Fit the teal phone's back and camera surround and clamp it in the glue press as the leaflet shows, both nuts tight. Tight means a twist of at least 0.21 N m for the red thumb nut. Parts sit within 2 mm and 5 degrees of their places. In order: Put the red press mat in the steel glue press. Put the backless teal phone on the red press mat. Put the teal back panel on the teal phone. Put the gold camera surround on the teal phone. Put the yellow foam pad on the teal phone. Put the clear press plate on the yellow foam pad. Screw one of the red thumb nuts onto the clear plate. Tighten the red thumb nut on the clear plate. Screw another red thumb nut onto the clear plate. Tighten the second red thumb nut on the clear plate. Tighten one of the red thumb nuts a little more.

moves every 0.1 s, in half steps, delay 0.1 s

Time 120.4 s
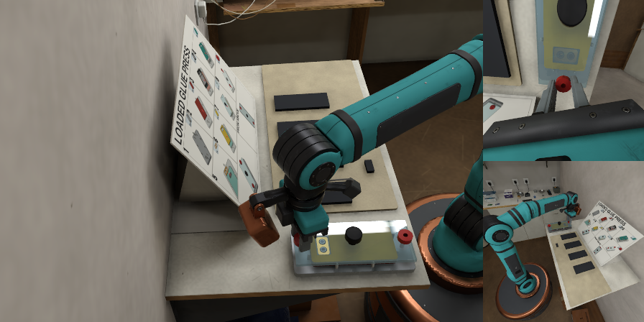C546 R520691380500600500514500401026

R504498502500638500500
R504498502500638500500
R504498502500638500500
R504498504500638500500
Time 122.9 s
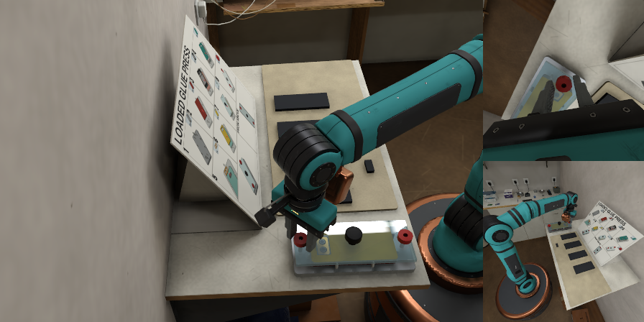C546 R520691380500600500415500553035

R498496502500356500500
R498498502498354500500
R498498502498354500500
R498498504498354500500
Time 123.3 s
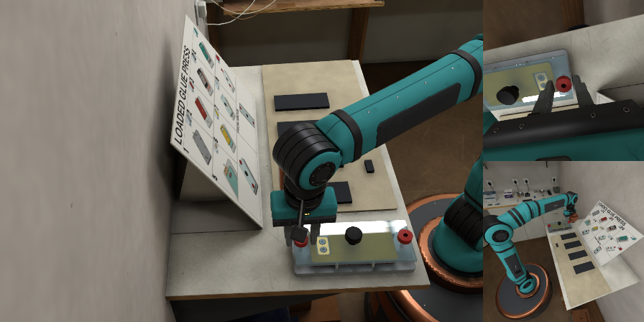C546 R520692380500600500403500474035

R500496504500354500500
R500496502500354500500
R500496502500354500500
R500498502500354500500
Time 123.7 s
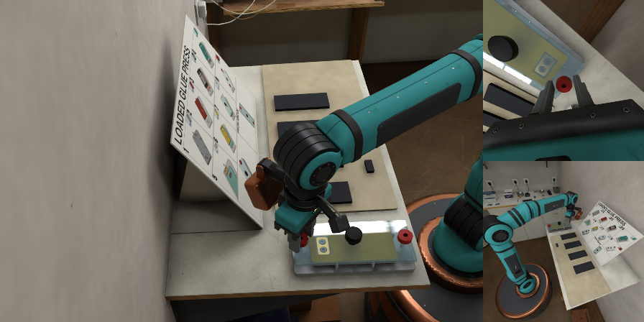C546 R520691380500600500454500411035

R502498502500354500500
R502498502500354502500
R504496502498354502500
R504496502498352500500
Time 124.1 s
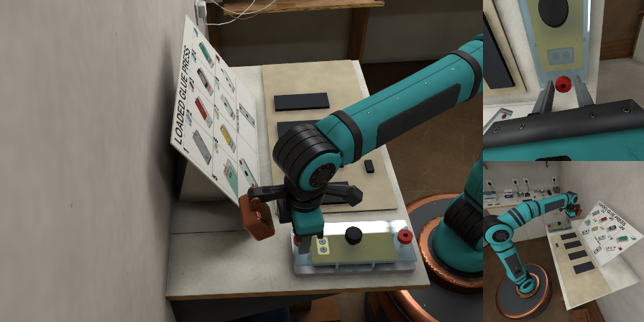C546 R520692380500600500535500406035

R504496500500352500500
R502498500500354500500
R502498500500354500500
R502496500500354500500
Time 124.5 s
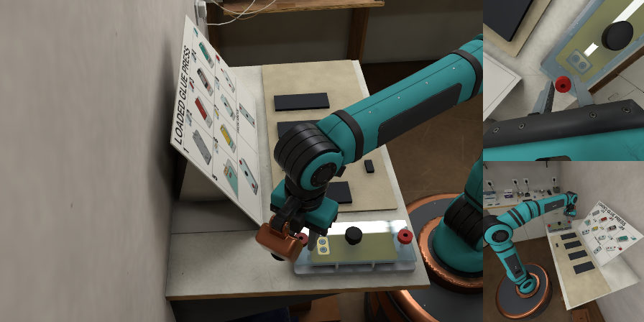C546 R520691380500600500593500463035

R502496498500354500500
R502498498500354500500
R502498498500354500500
R500498498500354500500
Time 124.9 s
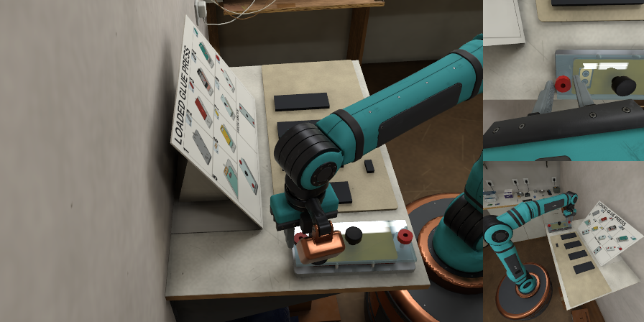C546 R520691380500600500590500544035

R500496498500354500500
R498496498500354500500
R498496498500362500500
R498498498498378500500
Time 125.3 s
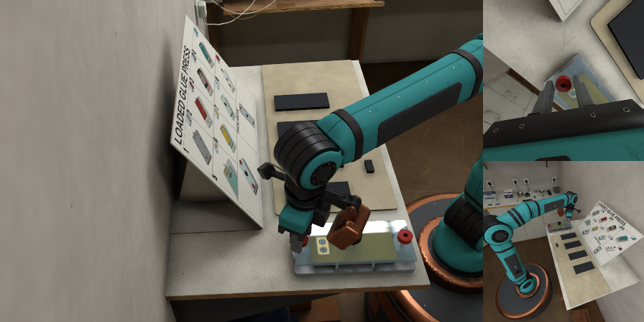C546 R520691380500600499529501596035

R498498498498406500500
R498498498500436500500
R498496498500464500500
R496496498500482500500
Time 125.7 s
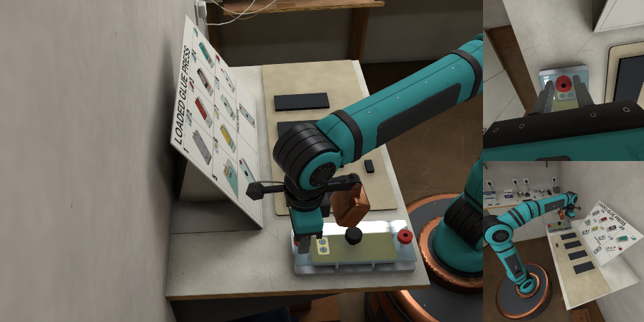C546 R520691380500600500485500599035

hold
hold
R498498500500500498483
hold
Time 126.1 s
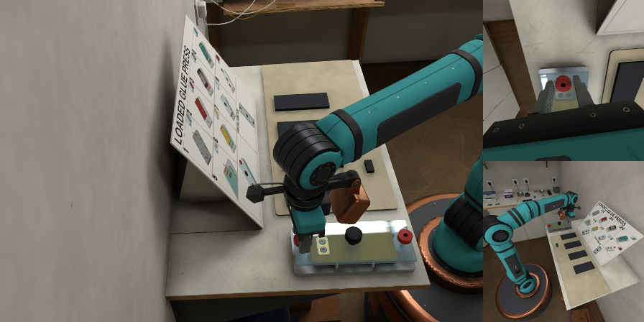C546 R520691380500600500482500598027

hold
hold
R498498500500526500500
R498498500500570500500
R498498500500612500500
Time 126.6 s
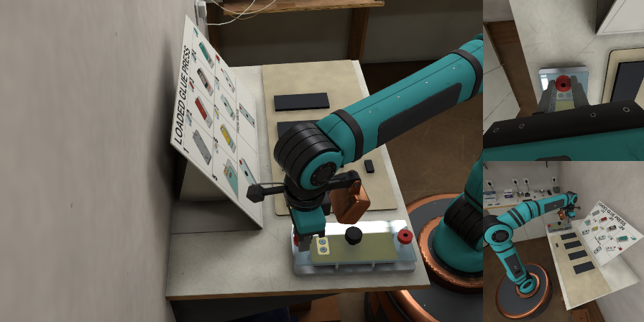C546 R520691380500600500488500599026

R498498498500636500500
R498498498500644500500
R498498498500646500500
R500498496500646500500
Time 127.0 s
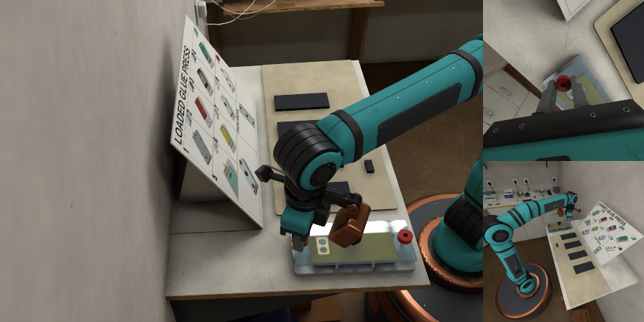C546 R520691380500600500559500581026

R500498496500646500500
R500498496500646500500
R502498496500646500500
R502498496500646500500
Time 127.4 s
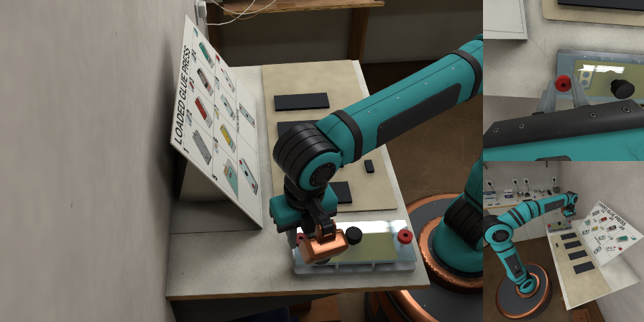C546 R520691380500600500599500511026

R504498496500646500500
R504498496500648500500
R504498498500648500500
R506498498500646500500
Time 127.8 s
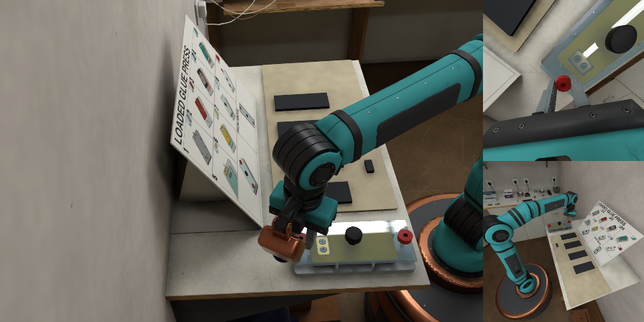C546 R520691380500600500575500434026

R506498498500646500500
R506498500500646500500
R506498500500646500500
R506498502500646500500
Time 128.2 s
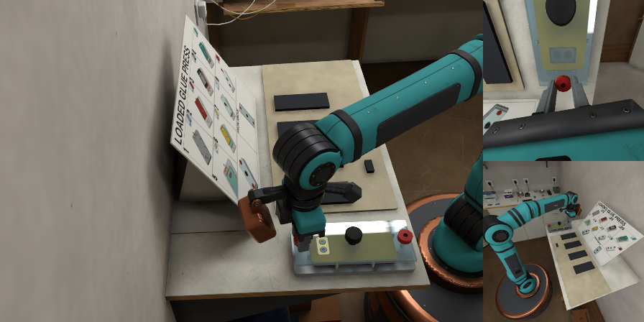C546 R520691380500600500501500400026

R506498502500646500500
R504498502500648500500
R504498504500648500500
R504498504500648500500
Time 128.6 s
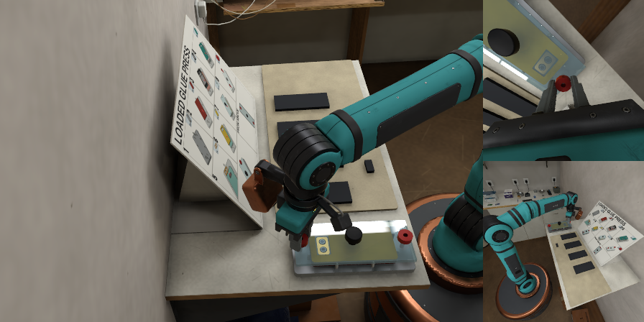C546 R520692380500600500427500432026

R502498504500646500500
R502498504500646498500
R500498504500646498500
R500498504500638498500
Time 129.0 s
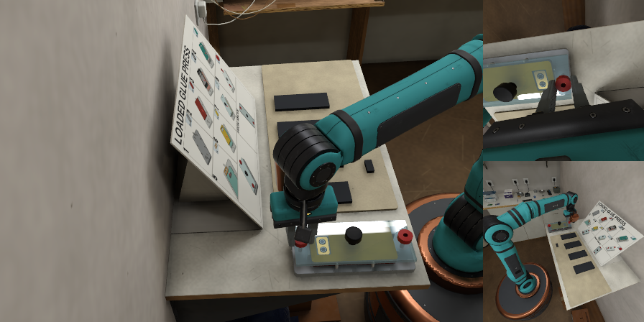C546 R520692380500600500400500509026

R500498504500620498500
R498498504500594500500
R498498502500564500500
R498498502500538500515
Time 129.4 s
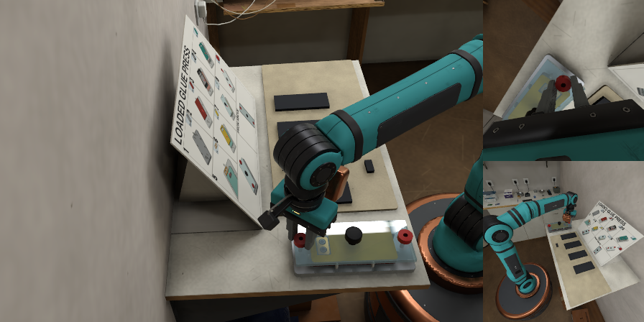C546 R520692380500600500427500568026

R498498502500518500509
hold
hold
hold
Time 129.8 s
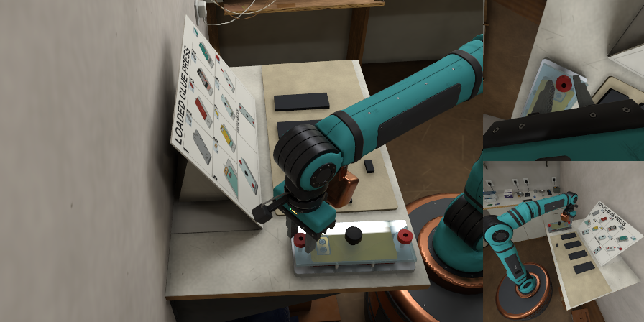C546 R520692380500600500435500576035

hold
R498496500500456498500
R498496500500412500500
R496496500500378500500
R496498502500368500500
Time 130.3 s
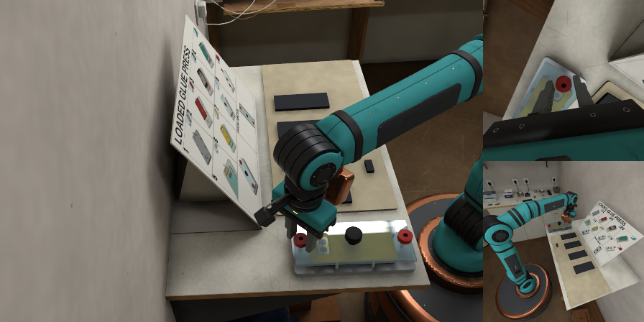C546 R520692380500600500417500555035

R498498502500364500500
R498498502500364500500
R500496502498362500500
R500496502498364500500
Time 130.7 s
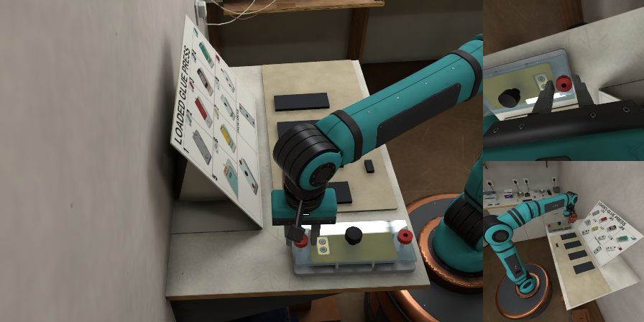C546 R520692380500600500402501482035

R500496504498364500500
R500498504500364500500
R500498504500364500500
R500498502500362500500
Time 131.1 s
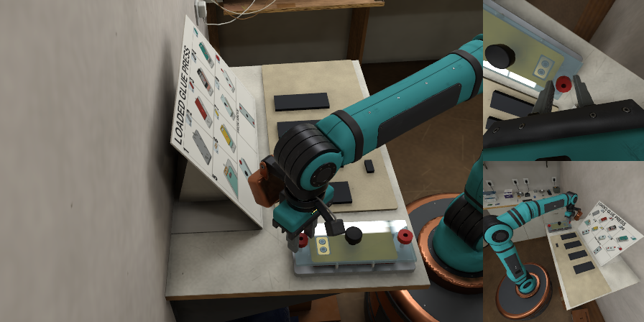C546 R520692380500600500443500418035

R502496502500362500500
R502496502500364500500
R502496502500364500500
R502498502500364500500
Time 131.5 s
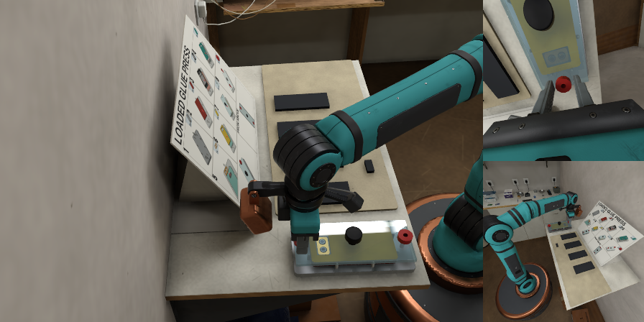C546 R520692380500600500517500401035

R502498502500364500500
R504498500500364500500
R504496500498364500500
R502496498498362500500
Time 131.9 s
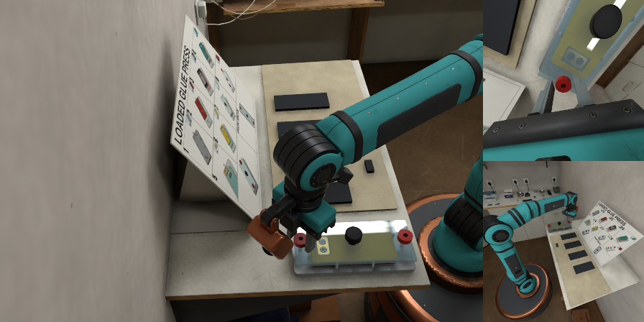C546 R520692380500600501581500442035

R502498498500362500500
R502498498500362500500
R502498498500364500500
R502496498500364500500
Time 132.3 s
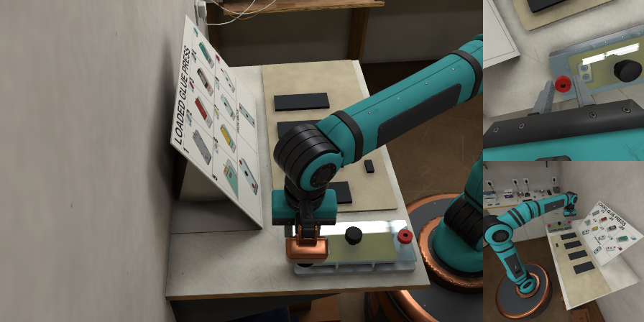C546 R520692380500600500599500516035

R500498498500364500500
R500496498500364500500
R500498498500364500500
R500498498500366500500
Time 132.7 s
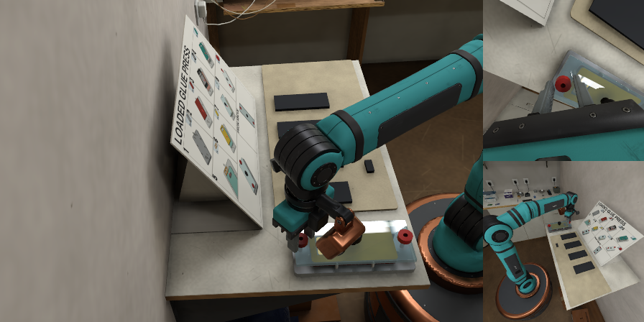C546 R520692380500600500559500581035

R498498498500378500500
R496496498500394500500
R496496498500422500500
R498496498498450500500
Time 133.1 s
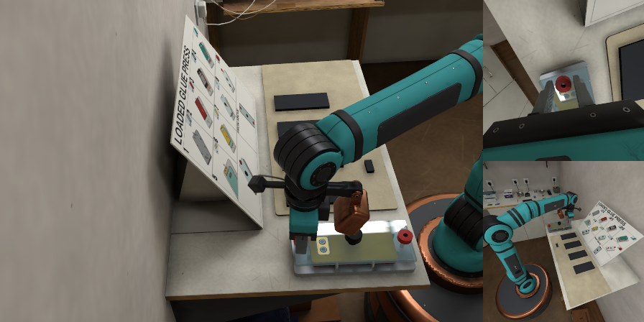C546 R520692380500600499496500600035

R498498498498474500500
hold
hold
R496496500500500500483
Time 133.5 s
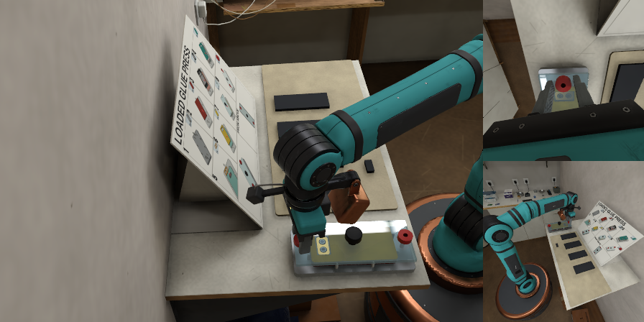C546 R520692380500600500479500598035

hold
hold
hold
R498496500500508500500
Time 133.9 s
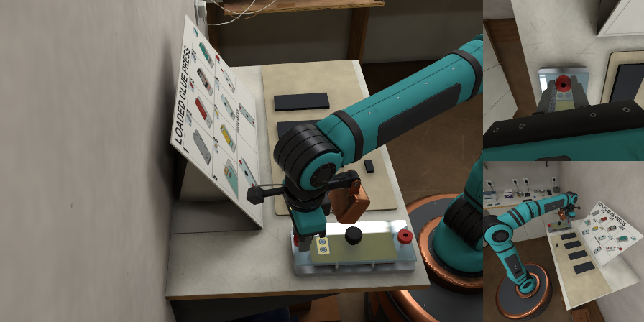C546 R520692380500600500479500598026

R498498500502544500500
R498498500502586500500
R498498500502618500500
R498498498502630500500
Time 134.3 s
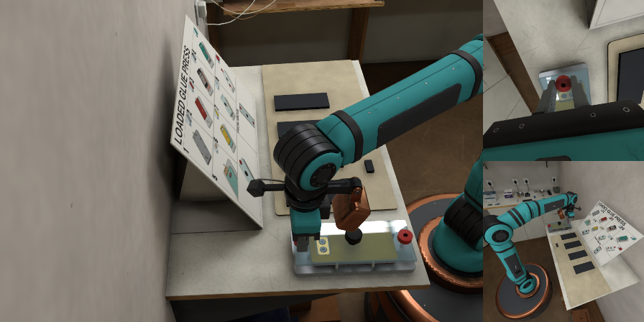C546 R520692380500600500516500599026

R498498498502634500500
R498498498502636500500
R498498498502638500500
R500498496502638500500
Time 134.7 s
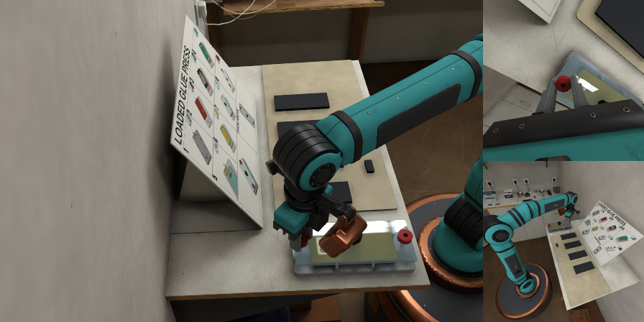C546 R520692380501600500580499560026

R500498496502636500500
R500498496502636500500
R502498496502636500500
R502498496502638500500
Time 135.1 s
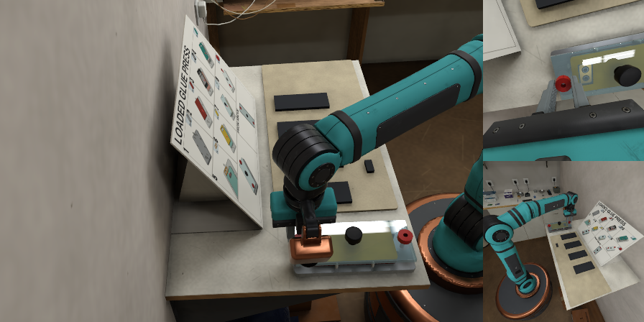C546 R520692380501600500599499486026

R504498496502638500500
R504498496502636500500
R504498498500636500500
R504498498500636500500
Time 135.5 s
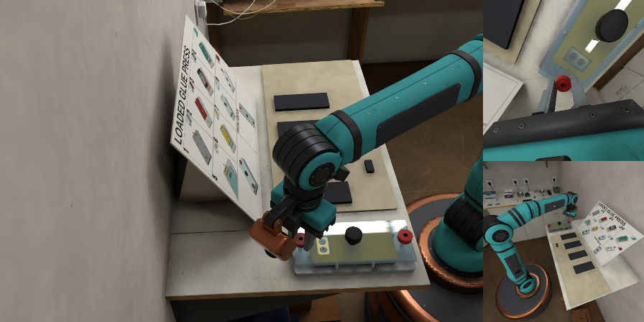C546 R520692380500600500561500420026

R506498498500638500500
R506498500500638500500
R506498500500636500490
R506498502500636500500
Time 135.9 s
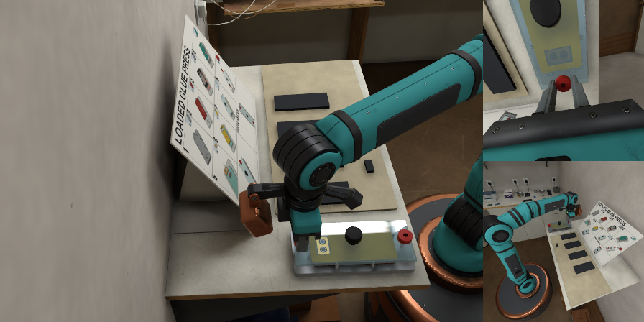C546 R520692380500600500487500401026

R506498502500636500500
R504498502500638500500
R504498504500636500500
R504498504500636500500
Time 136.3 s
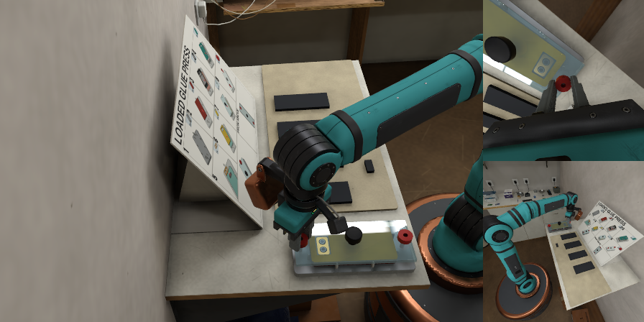C546 R520692380500600500421500439026

R502498504500636498500
R502498504500638498500
R502498504500638498500
R500498504500634498500
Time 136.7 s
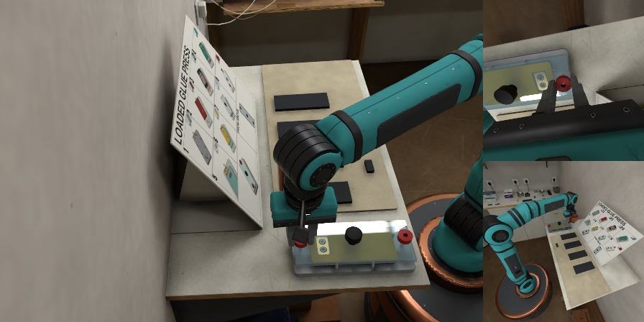C546 R520692380500600500401500512026

R500498504500622498500
R500498504500604498500
R498496502500576500500
R498496502500550500514
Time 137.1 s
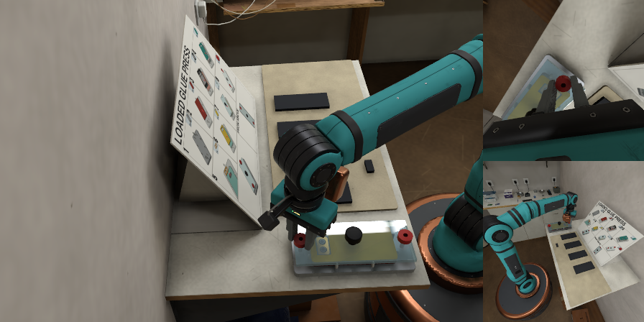C546 R520692380500600500426500568026

R498496502500526500509
hold
R498498500500504498500
hold
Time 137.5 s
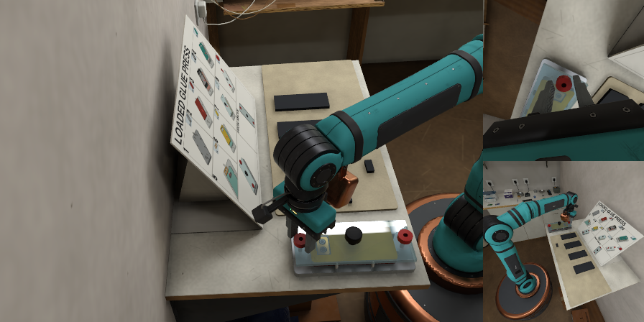C546 R520692380500600500435500576035

hold
R496498502500500500500
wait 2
R498496500500456500500
R498496500500412500500
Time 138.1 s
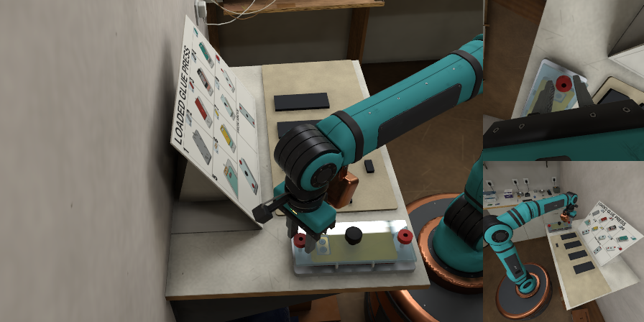C546 R520692380500600500435500576035

R498496500500376500500
R498498502500366500500
R498498502500364500500
R498498502500362500500
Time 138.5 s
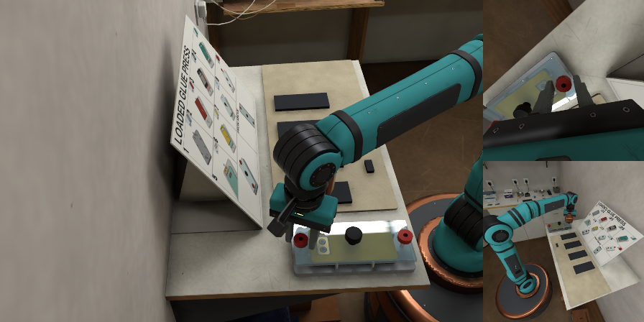C546 R520692380500600500402500520035

R498496502498362500500
R498496504498362500500
R500496504498362500500
R500498504500362500500
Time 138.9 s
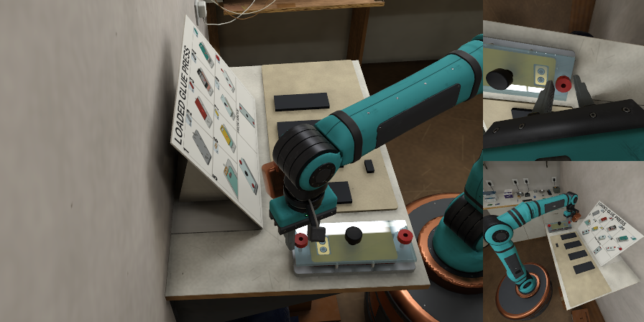C546 R520692380500600500417500445035

R500498502500362500500
R500498502500362500500
R502496502500362500500
R502496502500362500500
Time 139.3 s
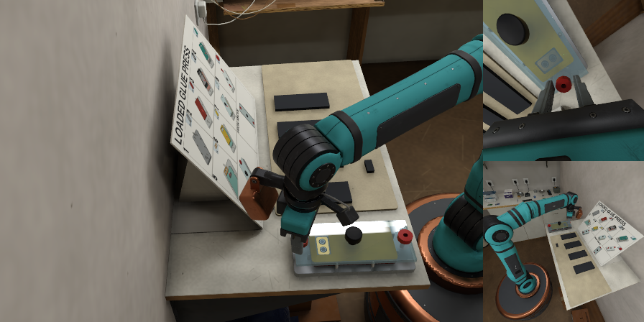C546 R520692380500600500480500402035

R502496502500362502500
R502498502500362502500
R504498500500362500500
R504498500500362500500
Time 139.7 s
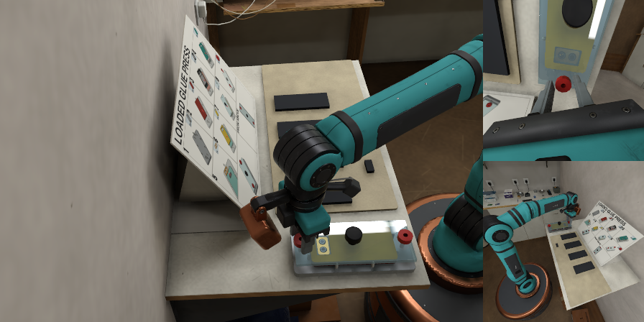C546 R520692380500600500556501417035

R502498500500362500500
R502496500498362500500
R502496498500362500500
R502498498500362500500
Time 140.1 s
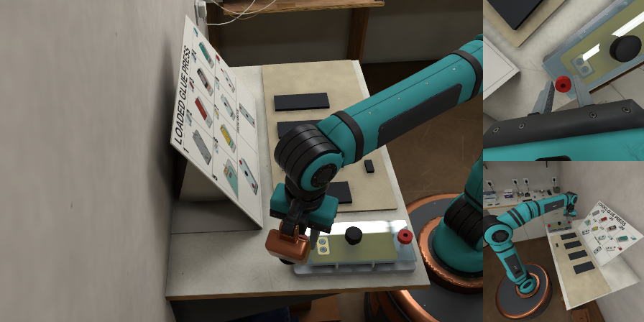C546 R520692380500600500598500481035

R502498498500362500500
R502498496500362500500
R500498498500362500500
R500496498500362500500
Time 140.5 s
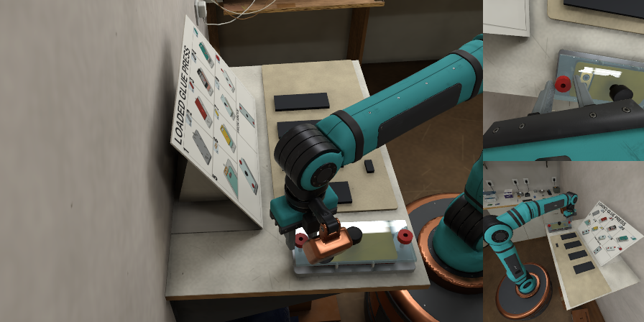C546 R520692380500600500583500556035

R500496498498362500500
R498498498498364500500
R498498498500376500500
R498498498500394500500
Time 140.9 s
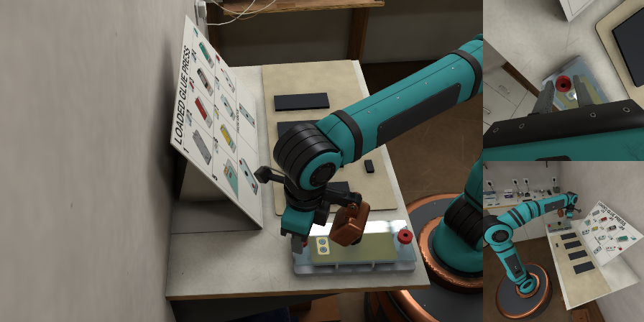C546 R520692380500600500520500598035

R498496498500422498500
R498496498500450500500
R496496500500474500500
hold
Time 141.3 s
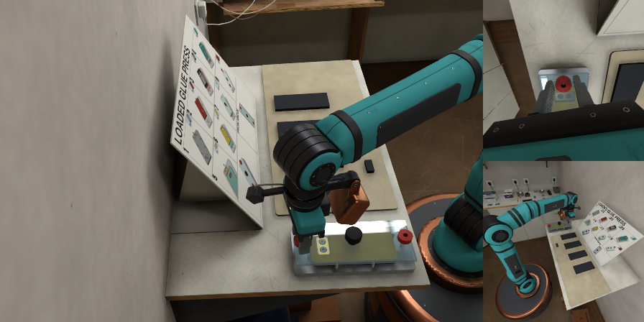C546 R520692380500600500476500597035

hold
R498498500500500500483
hold
hold
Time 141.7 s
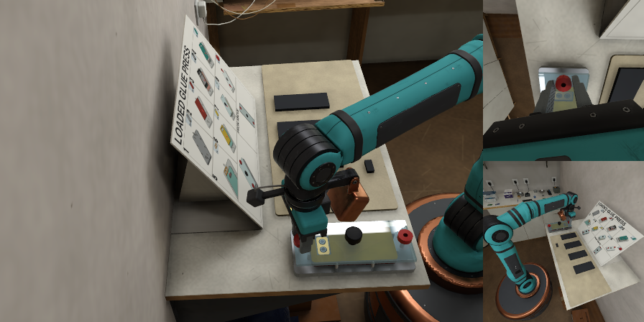C546 R520692380500600500473500596026

hold
R498498500500508498500
R498498500500544498500
R498498500500586500500
R498498500500618500500
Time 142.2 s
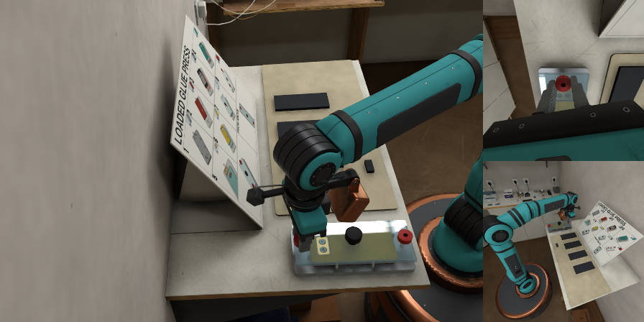C546 R520692380500600500485500599026

R498498498500632500500
R498498498500636500500
R498498498500638500500
R500498498500638500500
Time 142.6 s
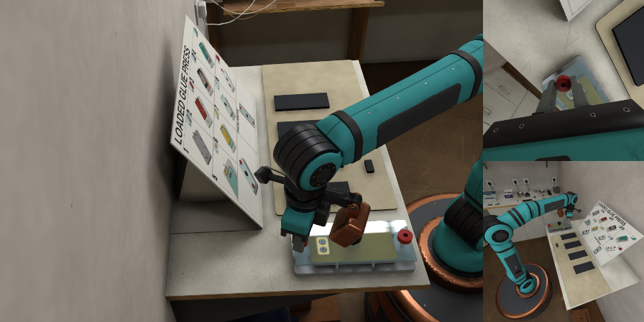C546 R520692380500600500556500583026

R500498496500638500500
R500498496500638500500
R502498496500640500500
R502498496500640500500
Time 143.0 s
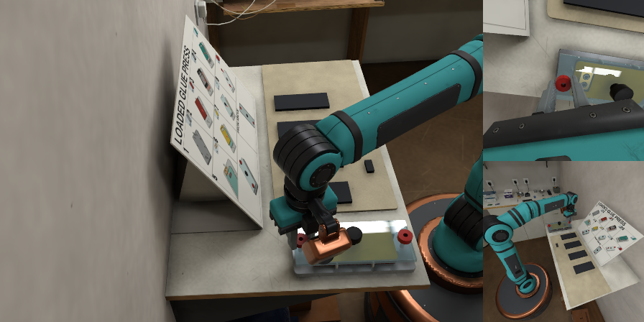C546 R520692380500600500598500519026

R502498496500638500500
R504498496500638500500
R504498496500638500500
R504498498500638500500
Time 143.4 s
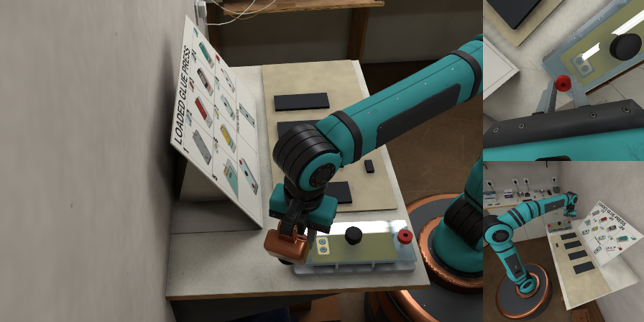C546 R520692380500600500583500444026

R506498498500638500500
R506498498500638500500
R506498500500638500500
R506498500500638500500
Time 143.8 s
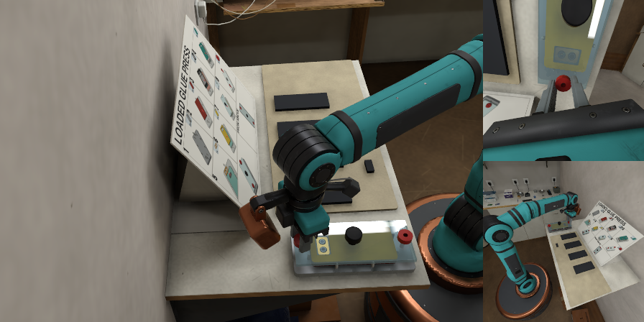C546 R519692380500600500519500402026

R506498502500638500500
R506498502500638500500
R504498502500638500500
R504498504500638498500
